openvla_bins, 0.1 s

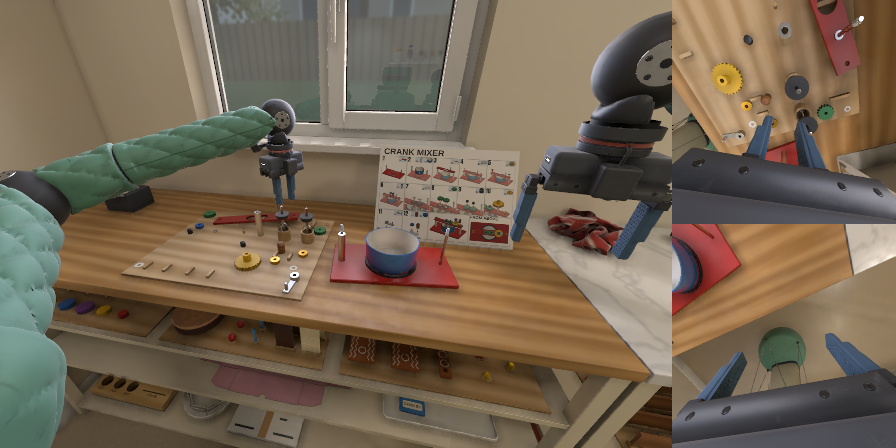R 322 22 369, 0 88 47, 93 17 -33, 110. L -142 -75 748, 1 88 47, 67 -35 66, 32. Base. Camera 456, 0 -88 -48

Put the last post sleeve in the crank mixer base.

128 128 128 128 128 128 255 112 130 138 128 128 128 73 128 128 128
